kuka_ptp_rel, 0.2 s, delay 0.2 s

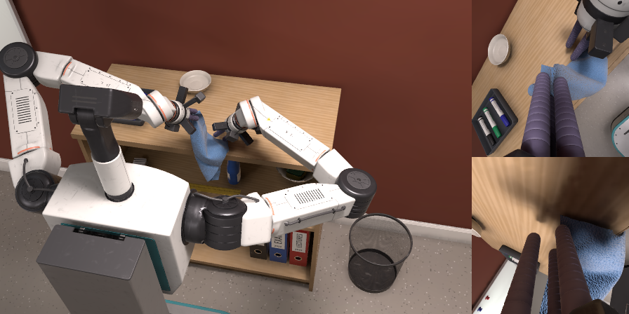R joints 66 57 110 119 62 67 68, 581 -86 413, 29 55 -79, -37 -69 -62, 24. L joints 119 30 78 133 -88 -90 -88, 516 -23 556, 67 -17 -72, -56 -75 -35, 8. Torso joints 703. Camera -610 -492 1731, 63 19 -75, 23 -97 -6

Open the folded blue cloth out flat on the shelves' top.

R: PTP_REL {A1 -0.01, A2 0.08, A3 0.01, A4 0.00, A5 0.08, A6 -0.02, A7 -0.08}
L: GRIP(4.3)
